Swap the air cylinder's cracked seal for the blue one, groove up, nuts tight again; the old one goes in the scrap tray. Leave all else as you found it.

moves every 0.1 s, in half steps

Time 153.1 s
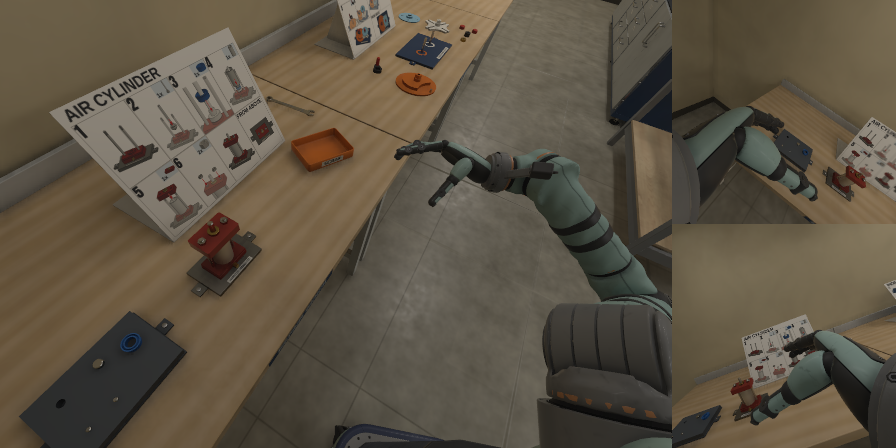C554 R542584338414532460452479585081t513490603i518589604m503589605e640612294 L473560220491543590593472523080t513510603i518411604m503411605e481574127

R503496497 L503496497
B502500495
B508498483
R500498500 L500498500 B516496467
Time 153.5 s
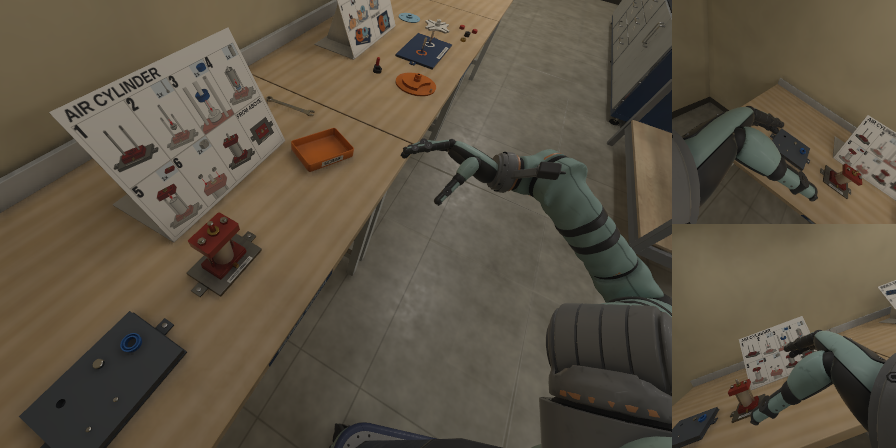C554 R546584339413532463456479587081t513490603i518589604m503589605e641612294 L473560224494543590594473520080t513510603i518411604m503411605e477573130

B523495452
B528494441
B531493434
B532493433
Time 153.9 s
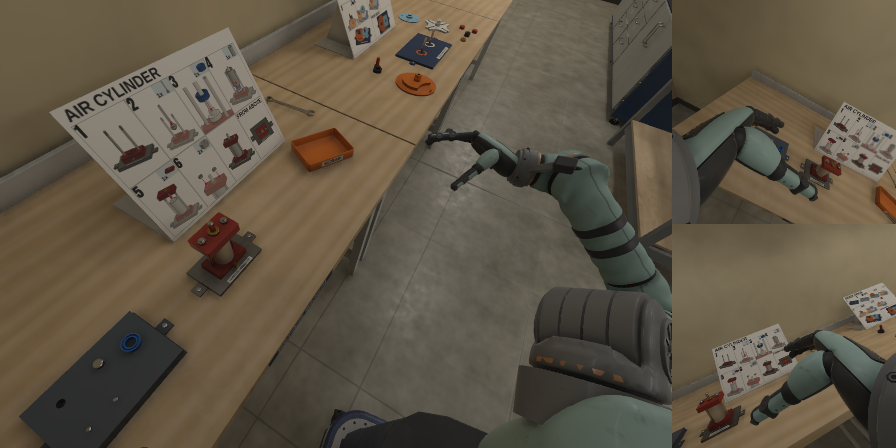C554 R558584350408532480472479594081t513490603i518589604m503589605e644612287 L465560250511543590596472502080t513510603i518411604m503411605e455573153

B530493437
B526494445
B520495457
B513497473
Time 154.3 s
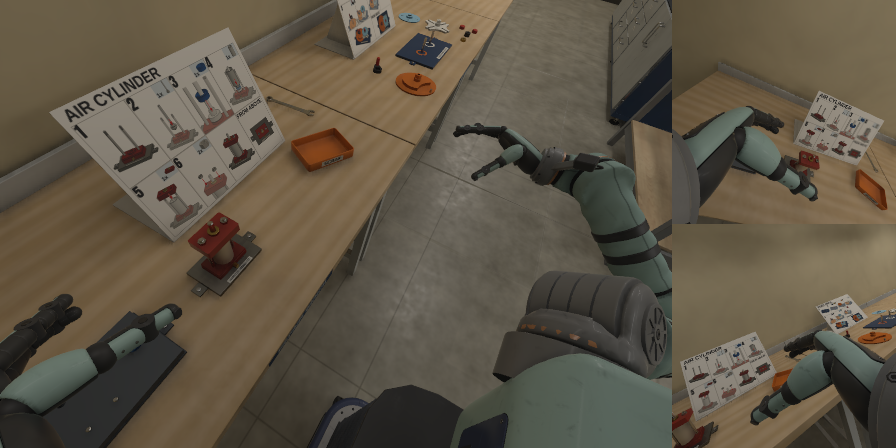C554 R570585356405532494487479597081t513490603i518589604m503589605e646612279 L463560272524543587595472488080t513510603i518411604m503411605e437573180

B505499489
hold
hold
hold
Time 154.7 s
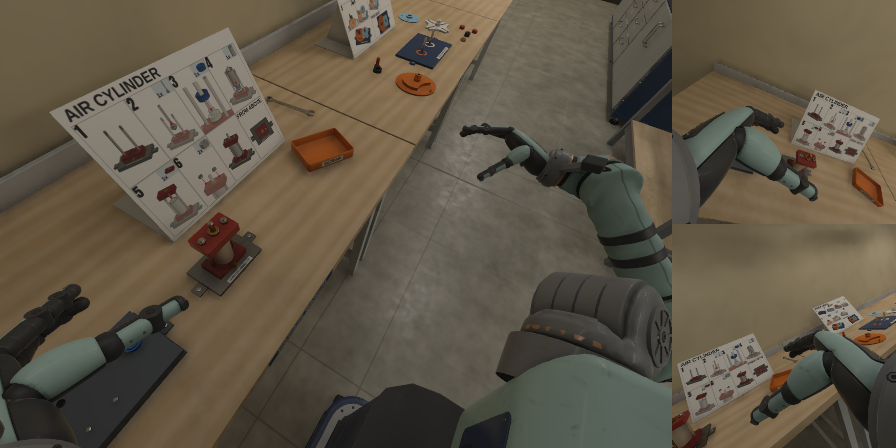C554 R571584355405532495488479597081t513490603i518589604m503589605e646612278 L464560272525543587595473487080t513510603i518411604m503411605e435573183

hold
hold
hold
hold
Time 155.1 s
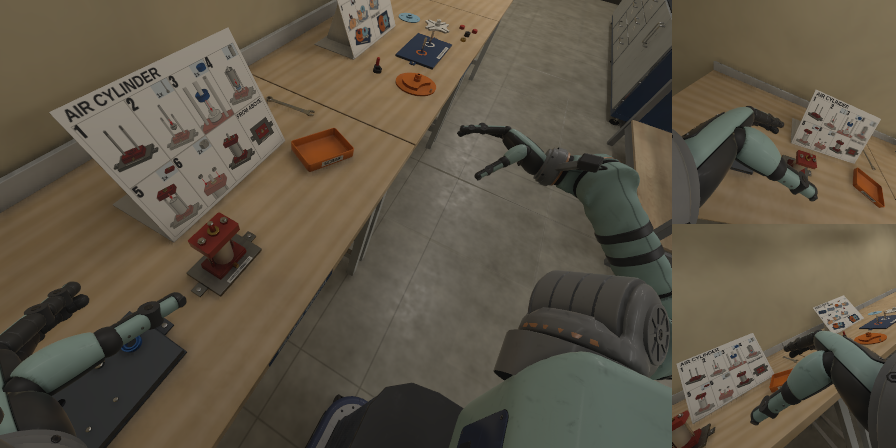C554 R571584356405532495487479597081t513490603i518589604m503589605e646612279 L463560272525543587595472487080t513510603i518411604m503411605e435573183

L499496492500498500500
L476498480500492500500e501488467
L451498465500484500500e501478434
L433498449500476500500e507474416
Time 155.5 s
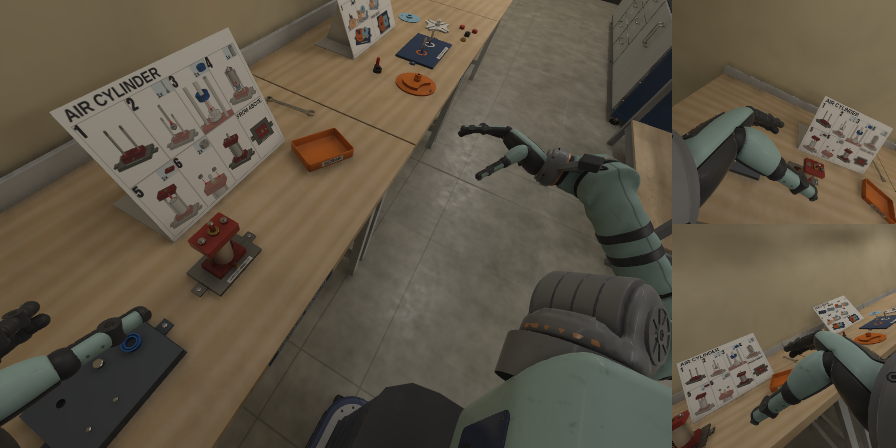C554 R571584356405532495487479597081t513490603i518589604m503589605e646612279 L455560267517543589596472495080t513510603i518411604m503411605e435571175

L424496437500472500500e512484418
L424496433500472500500e516496427
L429498433500472500500
L443498446501476502500
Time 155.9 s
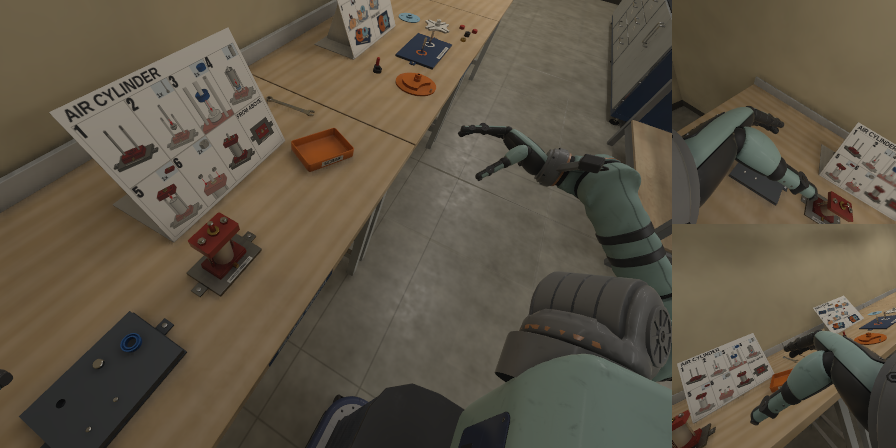C554 R571584356405532495487479597081t513490603i518589604m503589605e646612279 L438560254499543590595472515080t513510603i518411604m503411605e438569158

L461496461501484502500
L481496478500492500500
L497498493498496501500
L502498499
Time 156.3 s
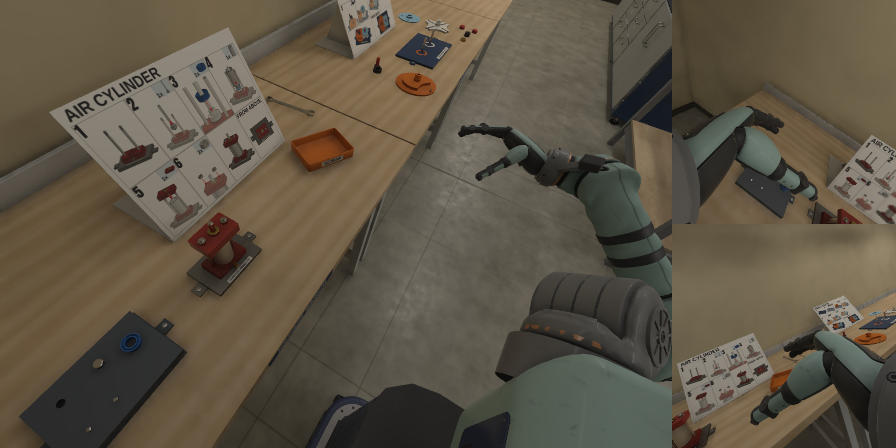C554 R571584356405532495487479597081t513490603i518589604m503589605e646612279 L434560250493543590594473520080t513510603i518411604m503411605e440569153

hold
hold
hold
L503494497
hold
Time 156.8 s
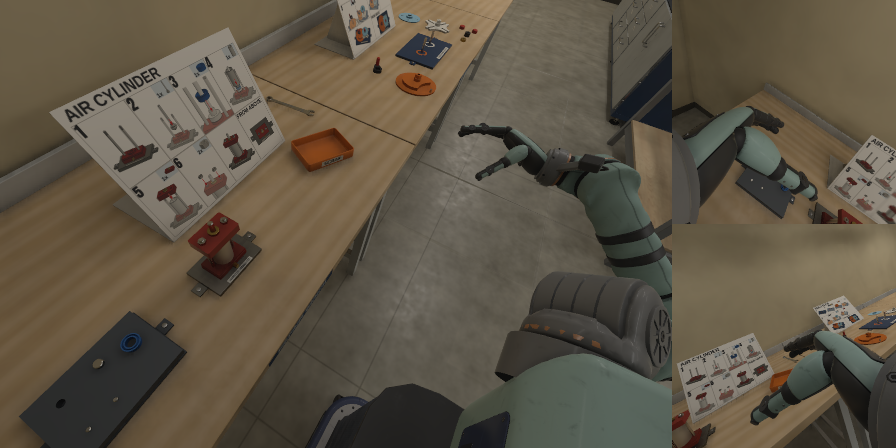C554 R571584356405532495487479597081t513490603i518589604m503589605e646612279 L434560250493543590594473520080t513510603i518411604m503411605e440568153

hold
hold
R497498499
R485496500501496502500
R461496500504488505500
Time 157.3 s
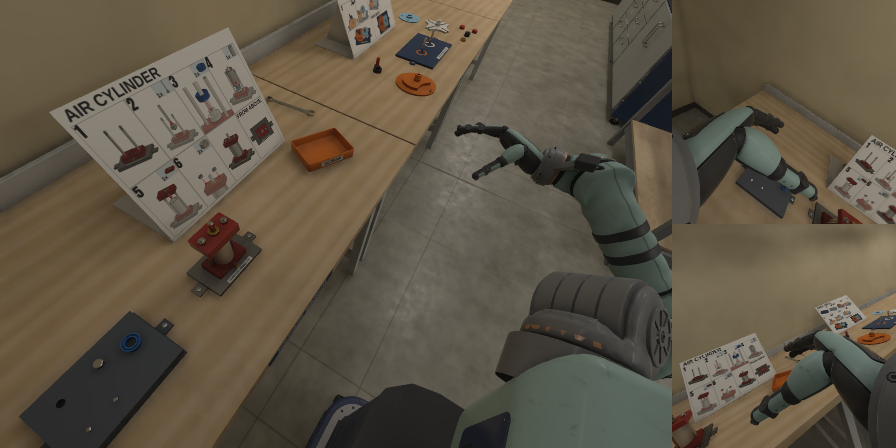C554 R568584356405531492485479597081t513490603i518589604m503589605e646612280 L434560250493543590594473520080t513510603i518411604m503411605e440568153

R431494498509480509500
R403490493511474510500e475518577
R379482484514466511500e467512598
R359476468519460513500e450514614
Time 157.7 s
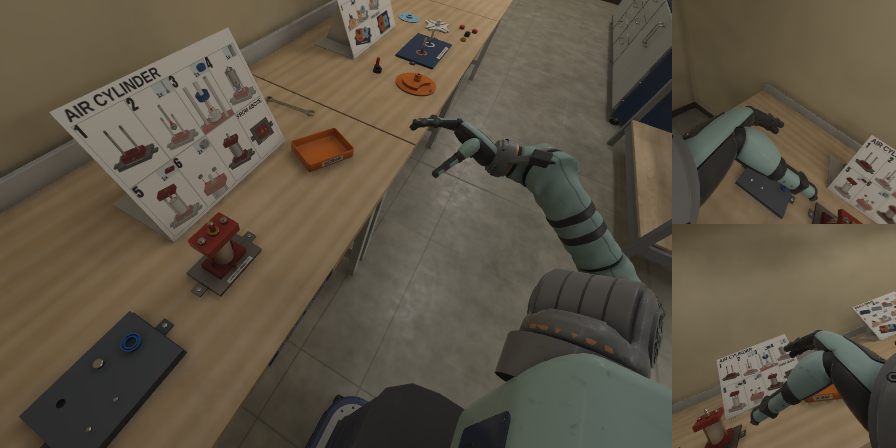C554 R545582353407525473466468588081t513490603i518589604m503589605e640616297 L434560250493543590594473520080t513510603i518411604m503411605e440568153

R348470447524456514500e434508623
R346474424523454507500e420496625
R357494406517452495500e409494615
R376522393510450478500e399500597
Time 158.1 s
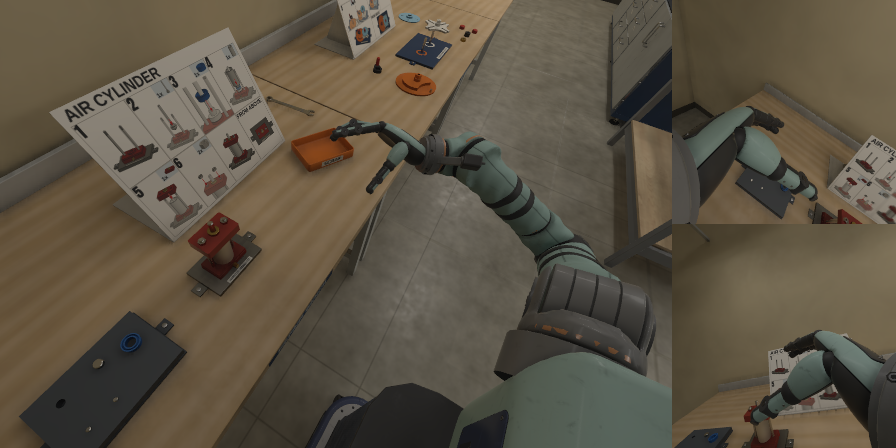C554 R512580336422530446438457566081t513490603i518589604m503590605e624616323 L434560250493543590594473520080t513510603i518411604m503411605e440568153

R394542389509454465500e391502584
R409550394514460457500e385492575
R422552403520468452500e382476570
R435550417531476451500e383460563
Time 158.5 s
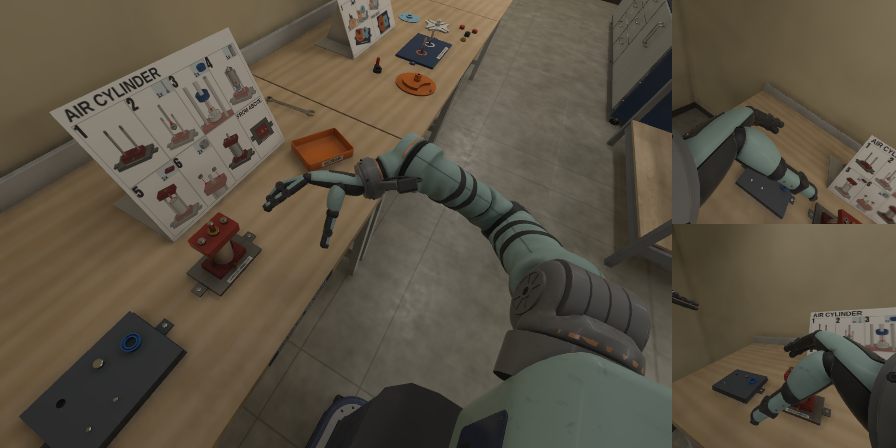C554 R495591316449553432414473543081t513490603i518589604m503590605e599615340 L434560250493543590594473520080t513510603i518411604m503411605e440568153

R448546438539486454500e389448556
R458538460545496458500e397436548
R464530483550506465500e408428539
R471516504551514473500
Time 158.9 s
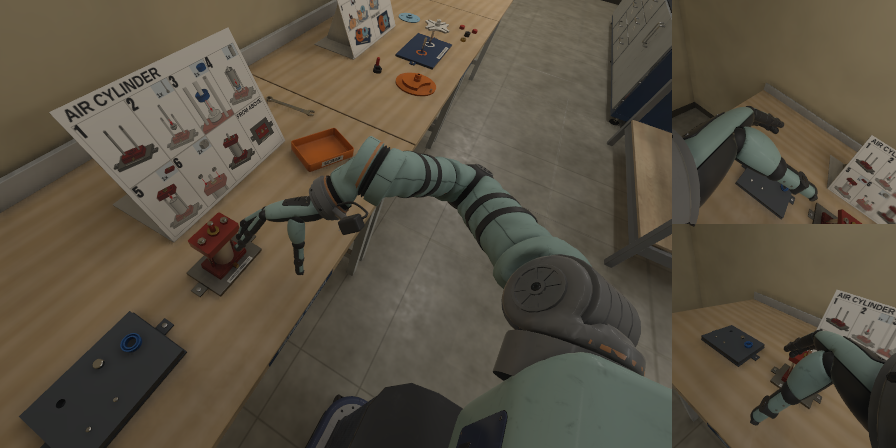C554 R484602308476587457407491535081t513490603i518589604m503590605e577602351 L434560250493543590594473520080t513510603i518411604m503411605e440568153

R476504519551518482500
R480492529550520489500e443430514
R484482533546522495500e454432510
R487476534539520500500e466440506
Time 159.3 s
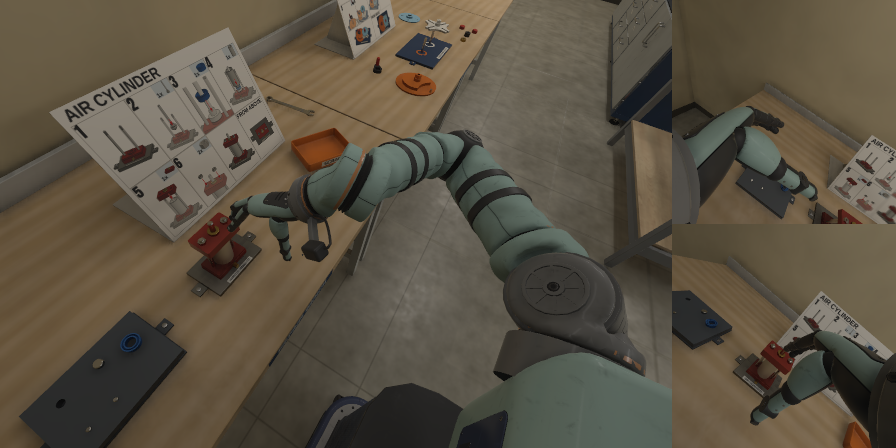C554 R480601316479598494412484545081t513490603i518589604m503590605e565586355 L434560250493543590594473520080t513510603i518411604m503411605e440568153

R490474533533518501500e473452503
R494476527525514502500e480464500
R497478517517510503500e489476500
R501486508510506502500e493486499
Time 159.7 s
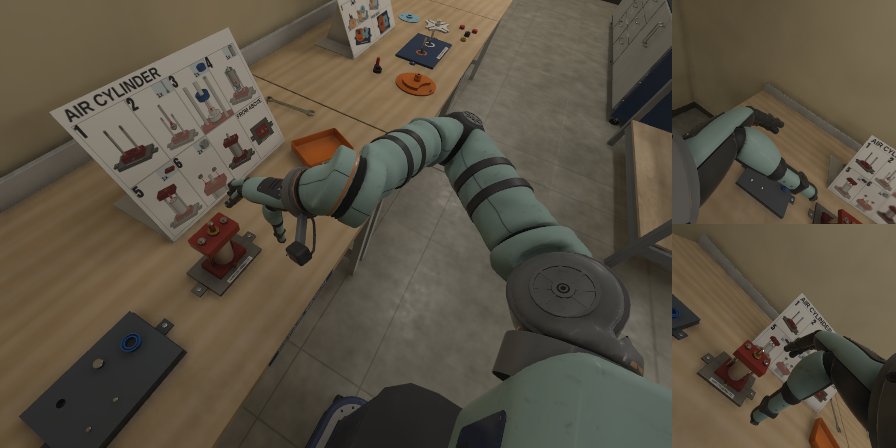C554 R478597322478597512417475550081t513490603i518589604m503590605e561578355 L434560250493543590594473520080t513510603i518411604m503411605e440568153

hold
hold
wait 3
R502496499
R504494498
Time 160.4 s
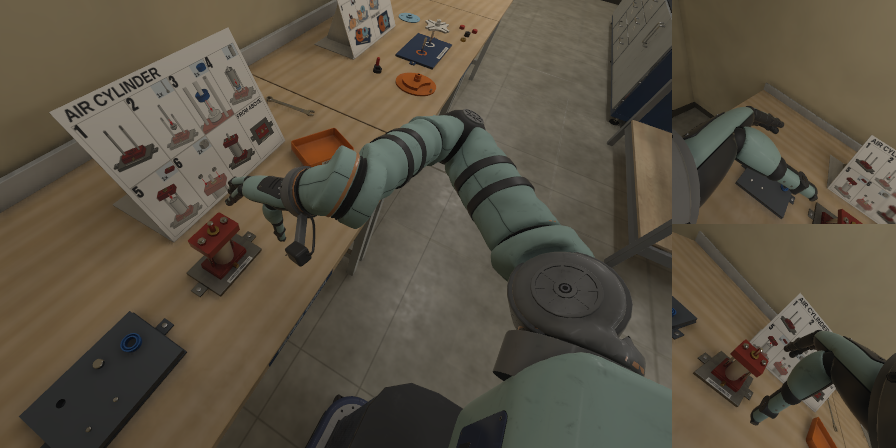C554 R478597322478597513417475550081t513490603i518589604m503590605e561577355 L434560250493543590594473520080t513510603i518411604m503411605e440568153

hold
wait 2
Rm500499500
Ri498500500m500487500
Ri497500500m500460488
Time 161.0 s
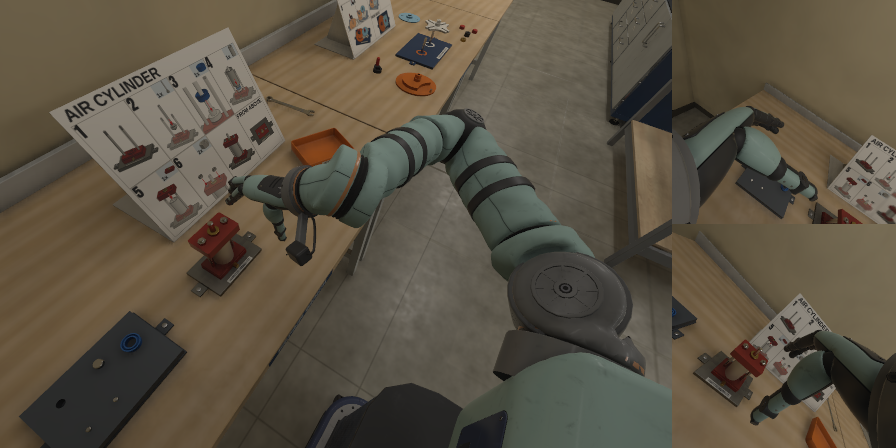C554 R479596322478597513417475550081t513490603i517589604m503586605e561577355 L434560250493543590594473520080t513510603i518411604m503411605e440568153

Ri496500500m501454471
Ri497500500m502465461
Rm502485469
Ri499500500
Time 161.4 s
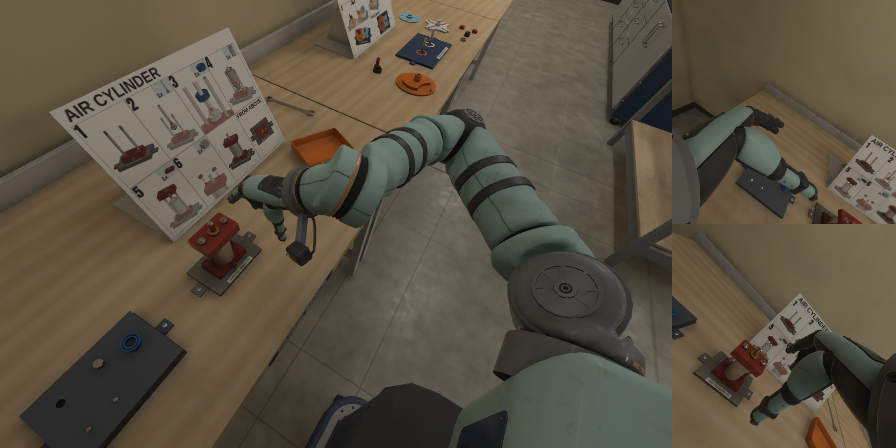C554 R479596322478597513417475550062t513490603i514589604m505539572e561577355 L434560250493543590594473520080t513510603i518411604m503411605e440568153

hold
hold
R489506509497512497500t500505501i500495501
R474514520492524492500t500509500i500489498
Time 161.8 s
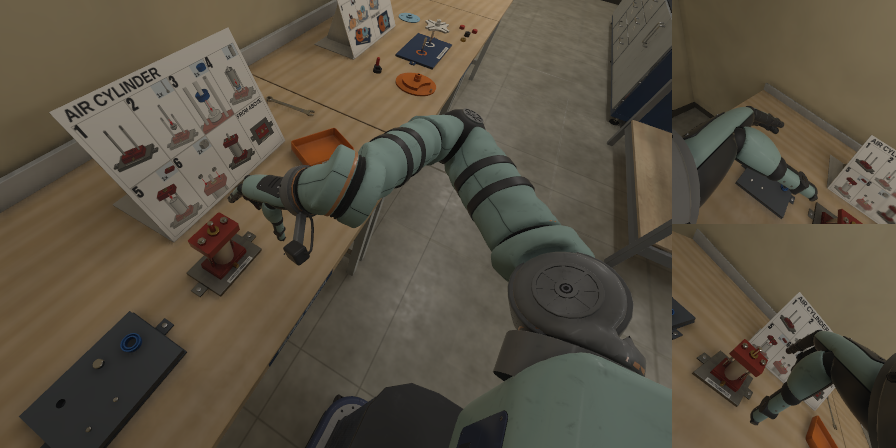C554 R478597323479597513419476553059t513491604i513587604m505537563e559577355 L434560250493543590594473520080t513510603i518411604m503411605e440568153

R467518524491528489500t500511495i500489495
R465518524491530489500t500513489i500488488
R467518525491530491500t500512488i500490489
R469518525491528491500t500511491i500490492
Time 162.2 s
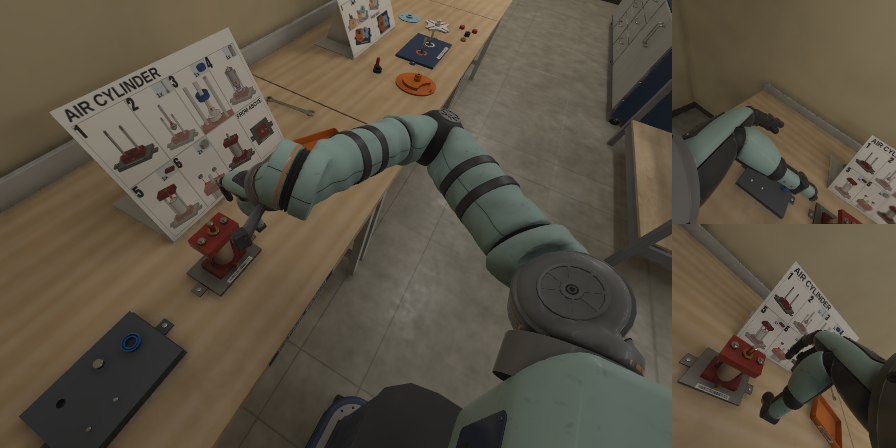C554 R470602329490599508431487571034t513507595i513570594m505537563e550576353 L434560250493543590594473520080t513510603i518411604m503411605e440568153

R469520525491528489500t501511495i501490497
R469520525491528491500t501509498i501490499
R473520518493522494500t501505499i501495500
R480520513494516496500t500505500i500495500
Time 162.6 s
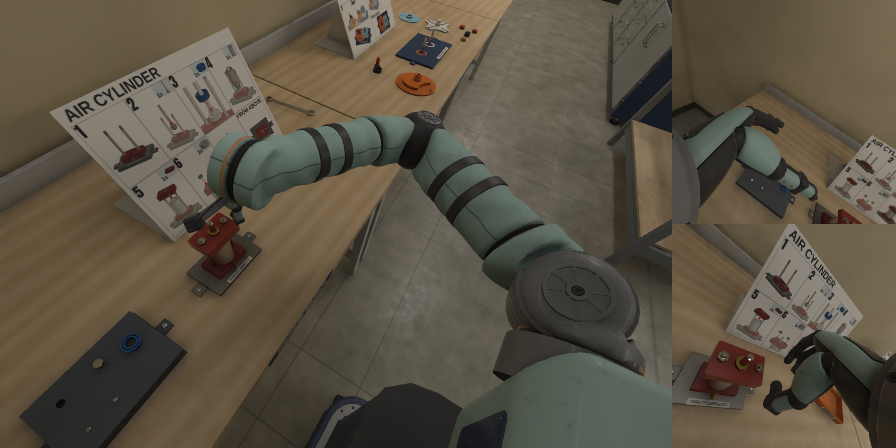C554 R463607334499600502446497584018t514518590i514559591m505537563e542576349 L434560250493543590594473520080t513510603i518411604m503411605e440568153

R486516508497510497500t499500500i500498500
R491514504t500503498i501492497m500500498
R494514501500502500500t500499500i500499500m499500500 L504496498
R494514501t501503501
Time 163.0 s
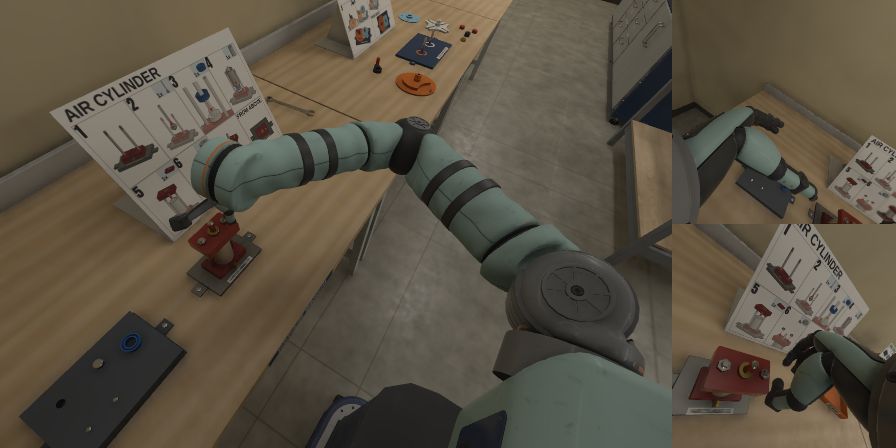C554 R461611335500600501450500587013t514520590i515554590m505537562e539578348 L434560250493543590594473520080t513510603i518411604m503411605e440568153

R494516501t500504500i500497500m500499500
R494514501t500501500i500501500m501500500
R497506499t500502499i500498499
Rt501500500i499502501m500500501
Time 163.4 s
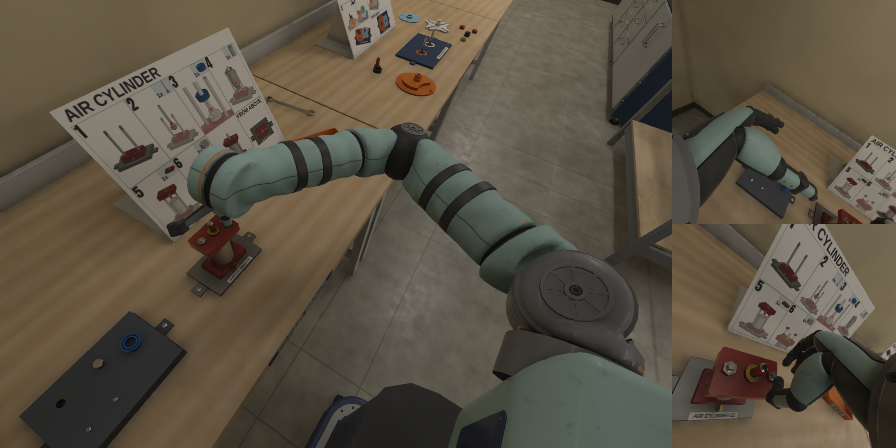C554 R459615335501600500450500587010t514523590i515554591m506536562e538580347 L434560250493543590594473520080t513510603i518411604m503411605e440568153

hold
Ri500502501
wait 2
R502508499
R504518498498502501500
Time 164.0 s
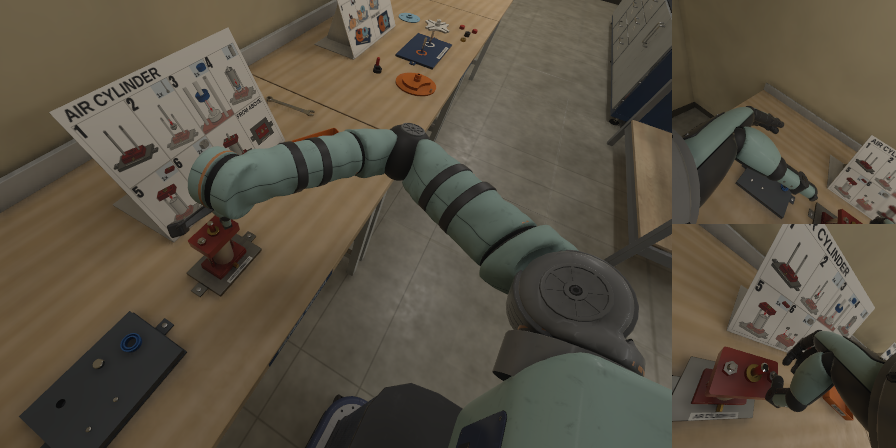C554 R459615335500600501450500587011t515523590i515556592m505536563e538581347 L434560250493543590594473520080t513510603i518411604m503411605e440568153

R504518498
R504514500t500502500i500497500
Rt500505500i501495500
R502500499i501495500
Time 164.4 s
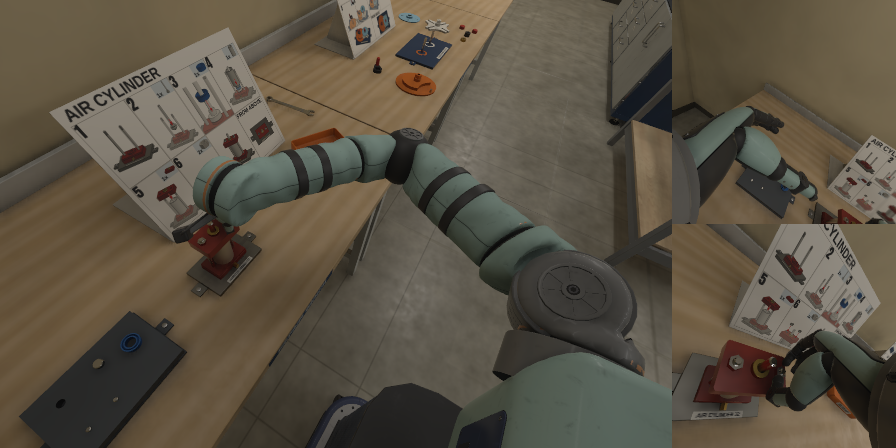C554 R459619335500600500451500587008t515525590i515554592m505536563e538583347 L434560250493543590594473520080t513510603i518411604m503411605e440568153

Ri501495500
Rt499497500i500495500
Rt500497500i500495500
R502498499501494502500t500501499i500497498
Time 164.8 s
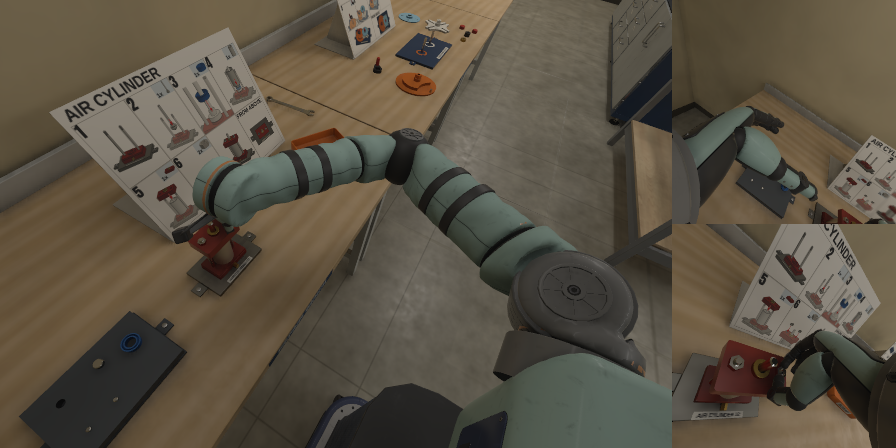C554 R459619335500600500451500587005t514525590i515548592m505536563e538583347 L434560250493543590594473520080t513510603i518411604m503411605e440568153

R502498499500456500500t501510496i502491494m500500498
R501496497500416500500t502517492i503486490m500500497
R504496498499398503500t502518491i503484489
R504496498499396503500i503483488m500500497
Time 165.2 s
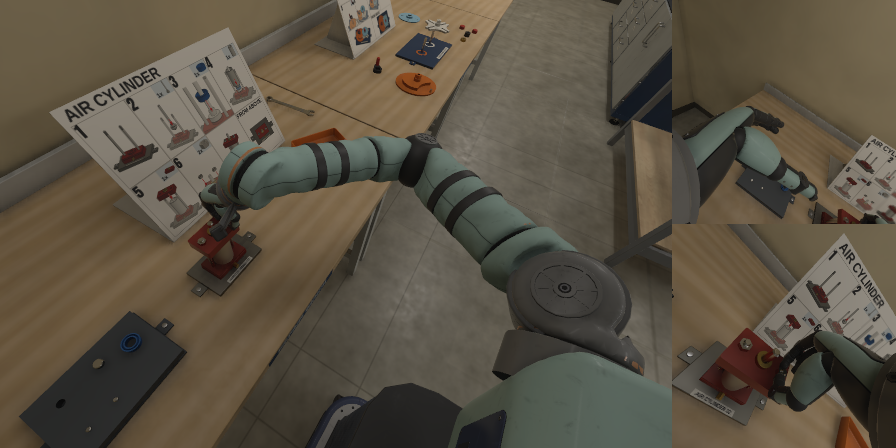C554 R459619335500600499414501551003t514527590i516548592m505536560e548588351 L434560250493543590594473520080t513510603i518411604m503411605e440568153

R502496499501396502500t502518490m500500497e533526505
R502496499501400502500
R502496499499434503500m500500497
R503496501499472503500t502514493i503486491m500500498
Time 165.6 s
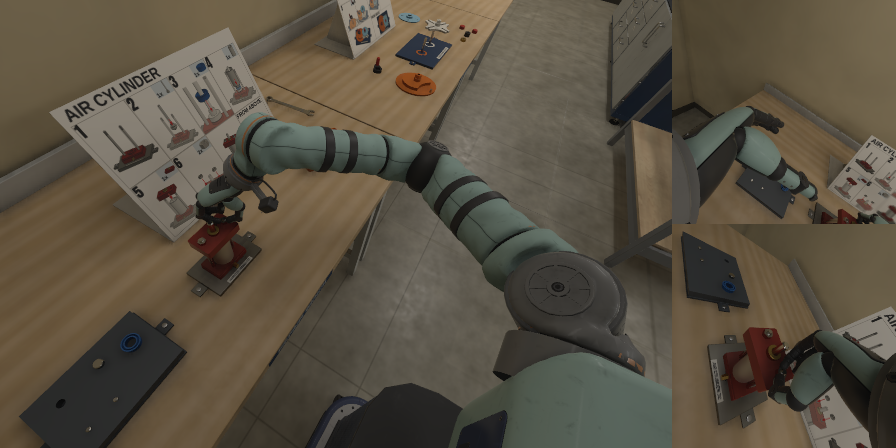C554 R459619335500600499401500487003t514527591i515548592m505536557e552591351 L434560250493543590594473520080t513510603i518411604m503411605e440568153

R503498501500496500500t501505498i501495498m500500501
R503498501500512500500t500499500i500501500
R503498501500542500500t500498500
R503498501500572500500t500497500i500502500
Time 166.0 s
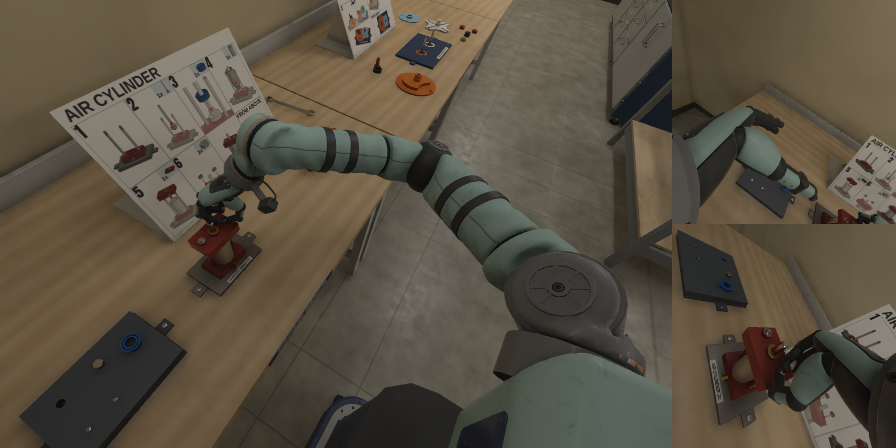C554 R459619335500600499400500499004t515526591i515549592m505536558e552590351 L434560250493543590594473520080t513510603i518411604m503411605e440568153

R504496500502584499500t500497500i500503500
R504496498502580499500
R499496494501552502500t499500500
R498496486t500502500
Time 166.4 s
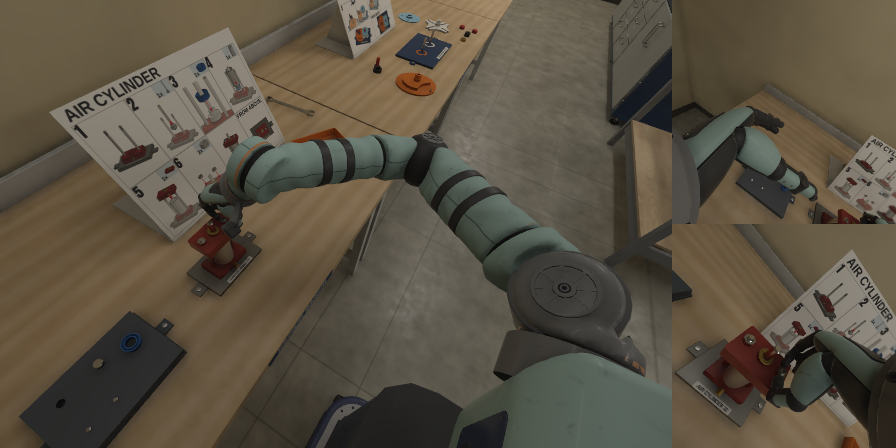C554 R459619335500600500413500550008t514524591i515552592m505536558e548587351 L434560250493543590594473520080t513510603i518411604m503411605e440568153

R497496484i499501500m500500502
R495496485i499501499m500500503
R490498493m500500503
R490498507
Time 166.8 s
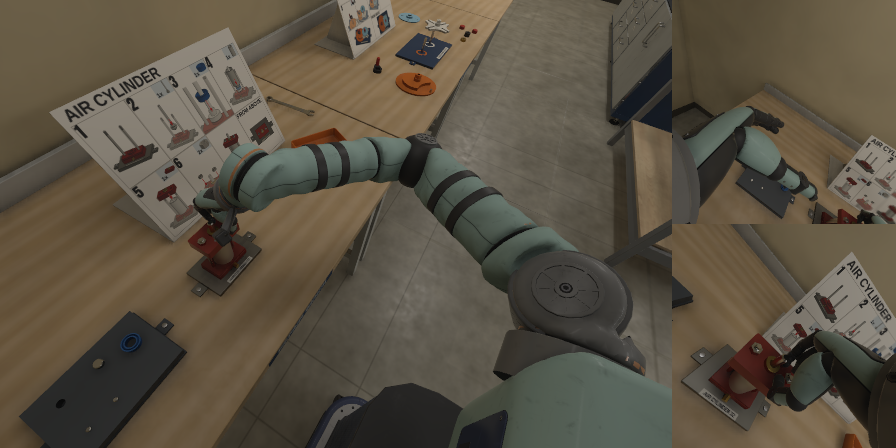C554 R457619332500600500414500551007t514525591i515553592m505536560e545587350 L434560250493543590594473520080t513510603i518411604m503411605e440568153

R509496531m500500502
R531496550
R540498535t497501500
R535500504t495504499 L504496505500500500500
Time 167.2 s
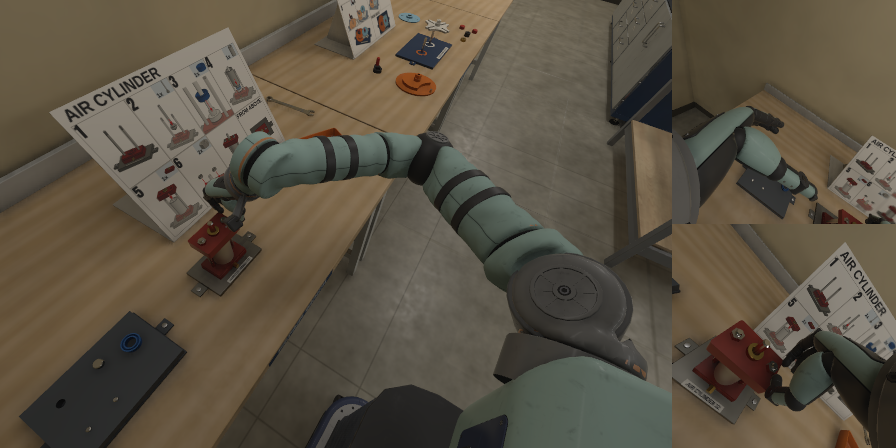C554 R461619338499600500414499551008t516525591i515553592m505536562e552586352 L434560249493543590594473520080t513510603i518411604m503411605e440568153

R505498467t499502499
R476496447
R465496465
R471498493i501496499
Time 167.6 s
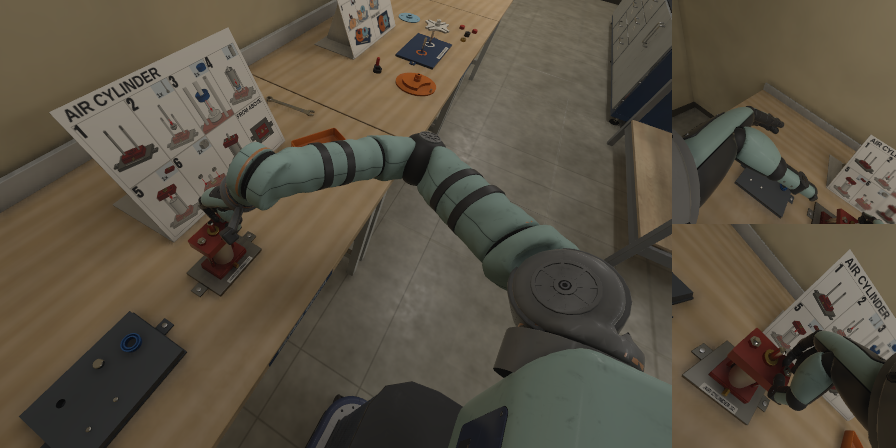C554 R458619332500600500414500551006t514527590i514555592m505536562e546587350 L434560251493543590594472520080t513510603i518411604m503411605e440568153

R499494531500500500500
R527496551i500499500
R540498537t498500500
R537502510e526506508
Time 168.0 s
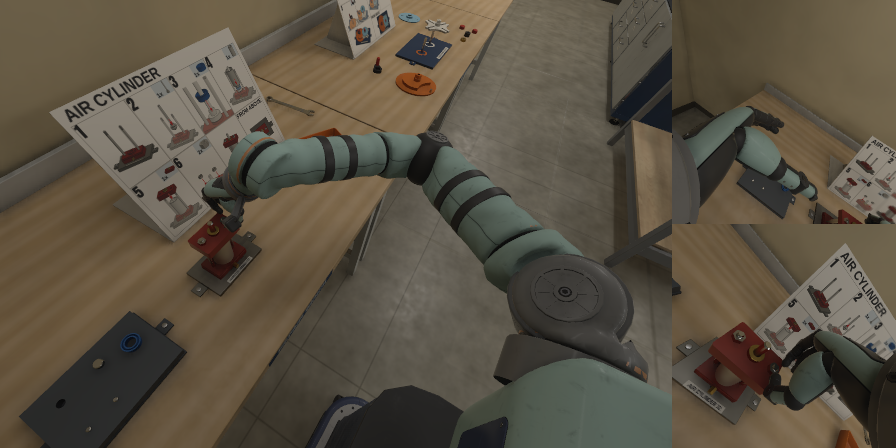C554 R461618338500600500414500551007t517525591i515553592m505536562e551586352 L434560249494543590594472520080t513510603i518411604m503411605e440568153

R506500469t498501500 L503498507
R476498447
R465494465
R471496493
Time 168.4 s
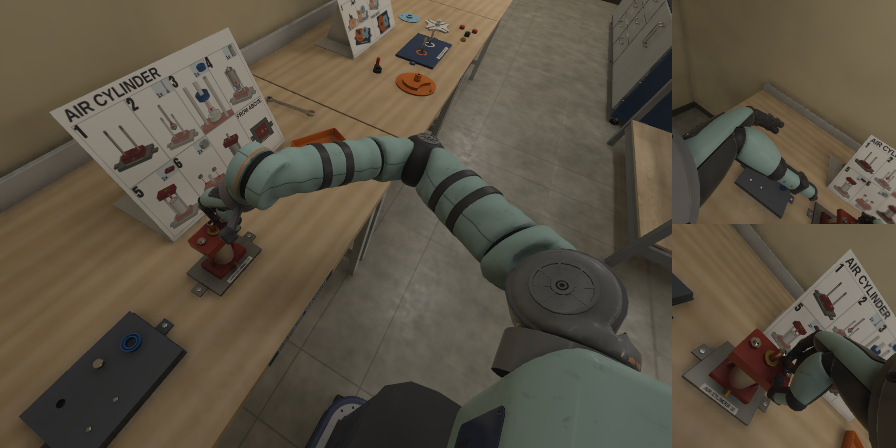C554 R458619332500600500414500551007t515526591i515554592m505536562e546587350 L434560251494543590594472520080t513510603i518411604m503411605e440568153

R500496530
R529496551
R540498537
R534500507
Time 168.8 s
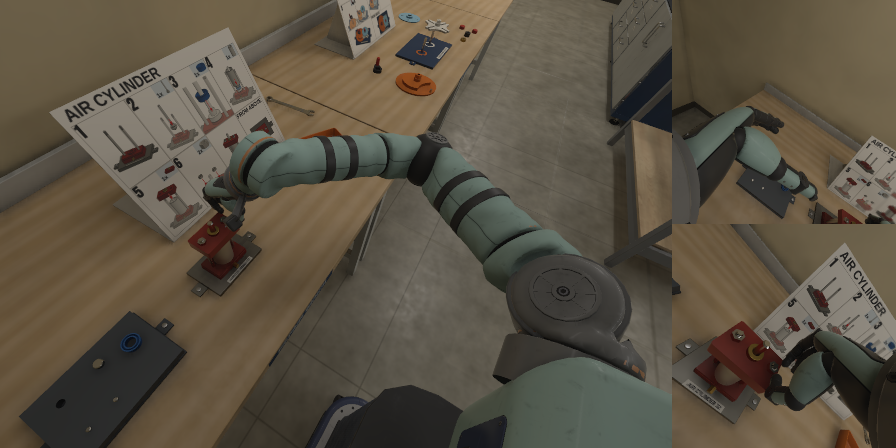C554 R461618338500600500414500551008t516525591i515553592m505536562e551587352 L434560249494543590594472520080t513510603i518411604m503411605e440568153

R505500467
R476496447
R465494465
R471496493
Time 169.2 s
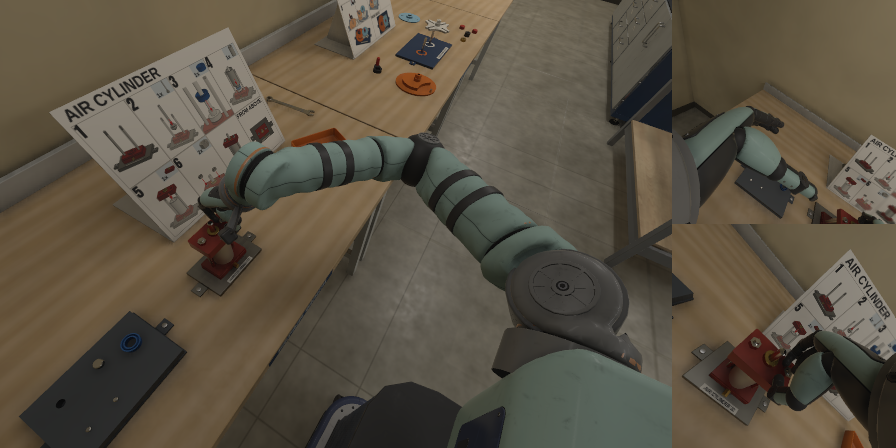C554 R458619332500600500414500551007t515526591i514554592m505536562e546587350 L434560251494543590594472520080t513510603i518411604m503411605e440568153

R501496532
R530496552
R540496537
R533500505
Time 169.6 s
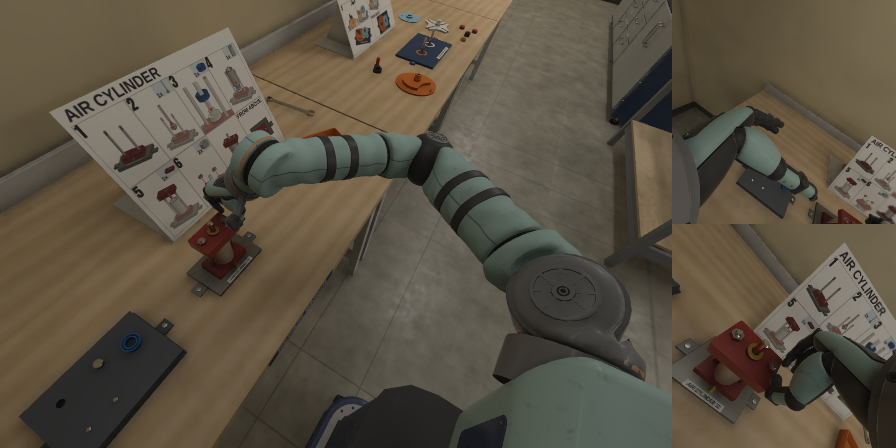C554 R461618338500600500414500551008t516525591i515553592m505536562e552587352 L434560249494543590594472520080t513510603i518411604m503411605e440568153

R503500468
R476496447
R467494464
R471496493
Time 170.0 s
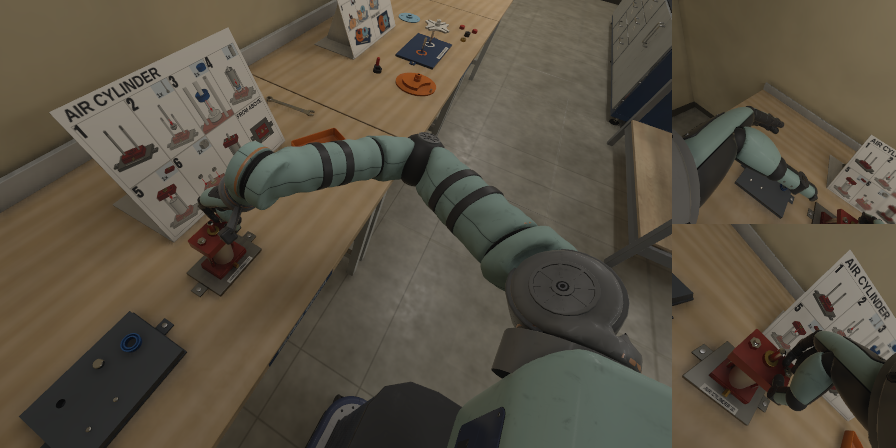C554 R458619332500600500414500551007t515526591i514554592m505536562e546587350 L434560250494543590594472520080t513510603i518411604m503411605e440568153

R499494533
R527496551
R540498537
R536500508
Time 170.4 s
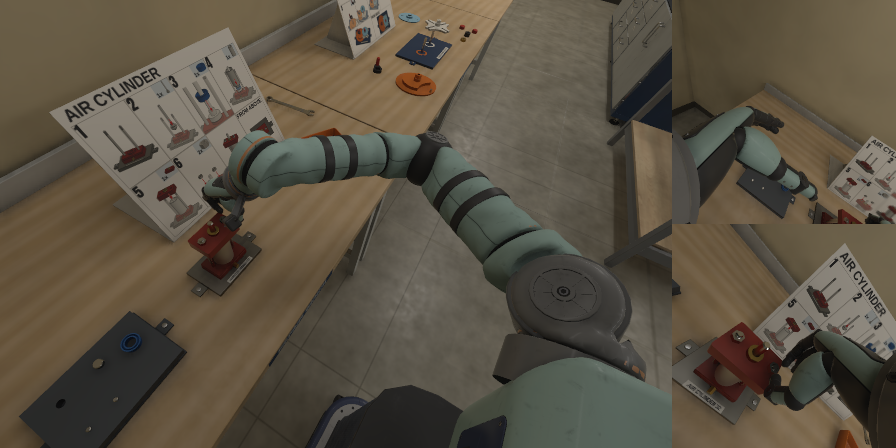C554 R461618338500600500414500551008t516525591i515553592m505536562e551586352 L434560249494543590594472520080t513510603i518411604m503411605e440568153

R506500469
R478498446t499498500i500503500
R474494466
R486496493
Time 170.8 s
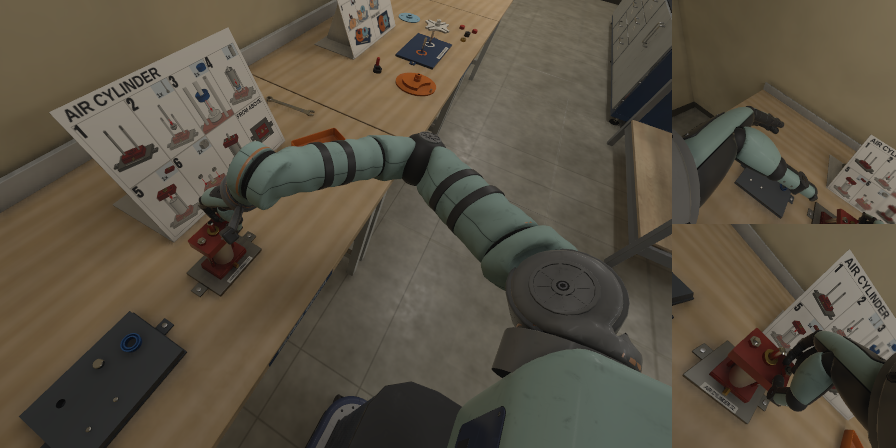C554 R459619332500600500414500551010t514524591i514556592m505536562e547587351 L434560251494543590594472520080t513510603i518411604m503411605e440568153

R499496513
R506496519
hold
hold
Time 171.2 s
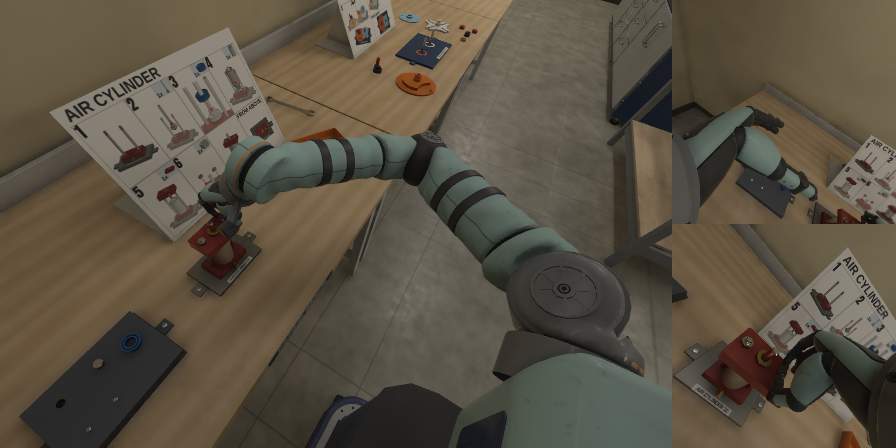C554 R459618335500600500414500551010t514524591i515556592m505536562e548587351 L434560250493543590594472520080t513510603i518411604m503411605e440568153

hold
hold
R501500497500470500500
R501502497500438500500
